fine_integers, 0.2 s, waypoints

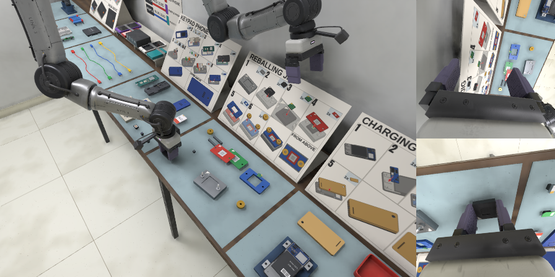R 391 -92 31, 0 0 -100, -100 -8 0, 39. L 617 273 329, 38 0 -93, 0 -100 0, 94. Base. Camera 956 -361 747, -54 43 -73, 62 78 0
39064,-9177,3075,-23053,21327,76,3934,61675,27348,32876,-30810,28,-6020,9400,0,0,0

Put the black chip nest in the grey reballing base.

39064,-9176,3775,-24488,19669,77,3450,61681,27334,32897,-30812,27,-6022,9400,29,3,2
